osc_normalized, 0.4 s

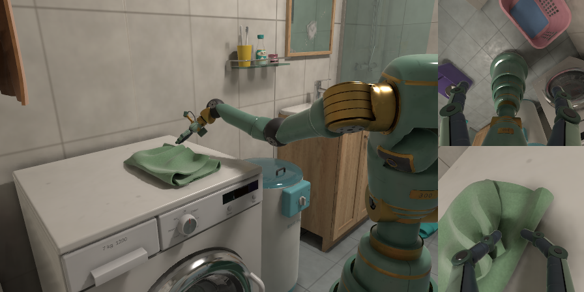R -288 -615 904, 17 -76 -63, -94 6 -33, 19, tips 0 -15 96, 0 15 96. L 357 -4 1022, 0 0 -100, 0 -100 0, 83, tips 0 50 96, 0 -49 97. Camera 711 -394 1204, -95 -8 -30, -7 100 -3

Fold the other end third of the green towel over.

[0.045, -0.022, -0.062, -0.001, 0.102, 0.178, 0.50, 0.000, -0.028, 0.004, 0.000, 0.034, 0.008, 0.000, 0.000, 0.000, 0.000, 0.000, 0.000, -1.00, 0.000, 0.000, 0.000, 0.000, 0.000, 0.000]
